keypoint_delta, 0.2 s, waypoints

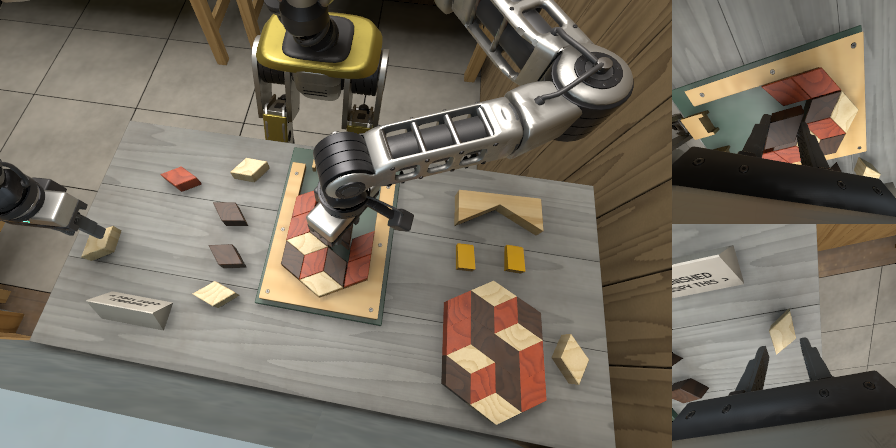R -463 571 206, 1 100 0, -99 1 12, 44. L 1 558 201, 0 100 0, -65 0 -76, 37. Base. Camera 641, -2 94 35, 100 2 0

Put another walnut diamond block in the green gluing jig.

R501504501507501497489501499 L501501500506500508493500493 B500500500
